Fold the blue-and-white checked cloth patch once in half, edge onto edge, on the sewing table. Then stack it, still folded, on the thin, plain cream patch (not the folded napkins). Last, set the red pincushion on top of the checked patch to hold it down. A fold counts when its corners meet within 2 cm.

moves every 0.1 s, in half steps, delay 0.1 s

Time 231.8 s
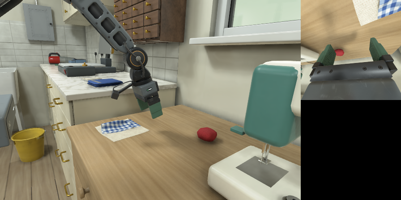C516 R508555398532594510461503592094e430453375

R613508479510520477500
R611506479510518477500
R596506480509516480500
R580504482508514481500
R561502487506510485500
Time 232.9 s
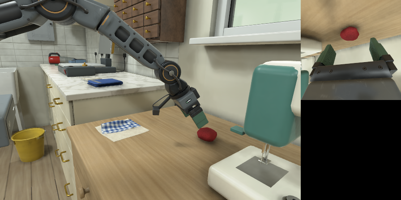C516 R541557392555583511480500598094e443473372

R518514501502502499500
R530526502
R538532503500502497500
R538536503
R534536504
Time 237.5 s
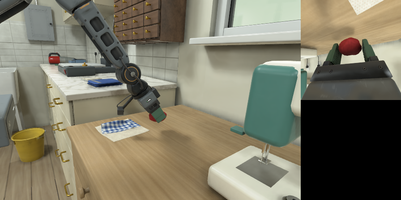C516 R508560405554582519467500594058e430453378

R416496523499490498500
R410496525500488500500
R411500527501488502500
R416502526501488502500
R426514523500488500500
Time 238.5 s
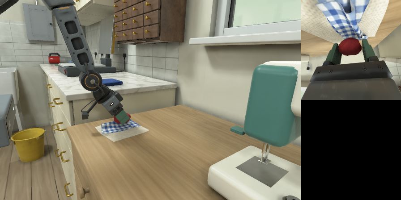C516 R473569414551582527452501588058e422449386

R500514500
R500508500
R500504500
hold
hold
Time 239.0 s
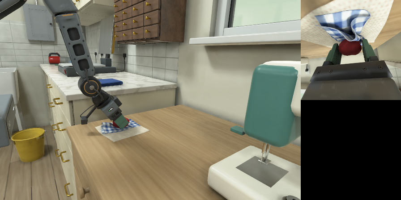C516 R473572414550582528451500587058e423451387

hold
R500500500500500500532
hold
R500498500
hold
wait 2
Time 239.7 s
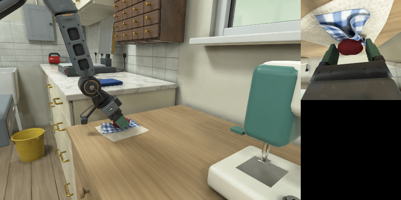C516 R473571414550582528451500587083e423451387

hold
hold
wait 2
R499492498
R495478497
R489458493498500501500
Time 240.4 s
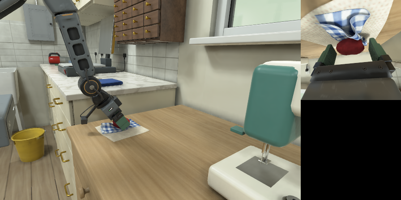C516 R472570414550582528451500587090e422449386

R484442492498500504500
R480434491495500509500
R479438486488500520500
R477444487485500527500
R476448489487500528500
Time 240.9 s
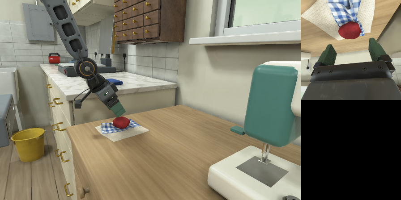C516 R467555411541588523451501587090e409436379

R477452487485500527500
R482458486486500524500
R484464490488500520500
R487472493491500515500
R492480496495500509500
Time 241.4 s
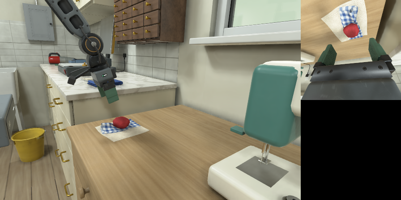C516 R462543408521597512451500587090e402431375

R498492497497500505500
R500498500
hold
hold
hold
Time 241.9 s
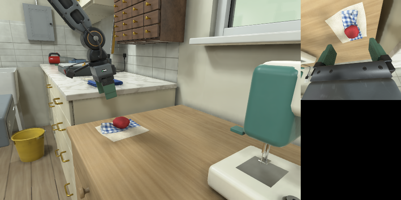C516 R461541408518598510451500587090e401431374

hold
hold
hold
hold
hold
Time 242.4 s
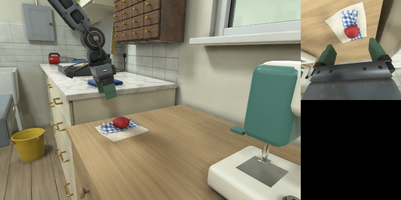C516 R461541408518598510451500587090e402431374

hold
hold
hold
hold
hold
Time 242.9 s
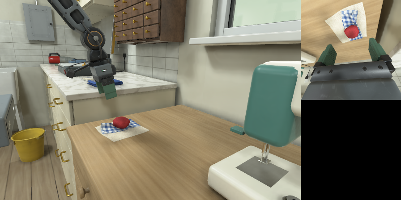C516 R461541408518598510451500587090e402431374

done
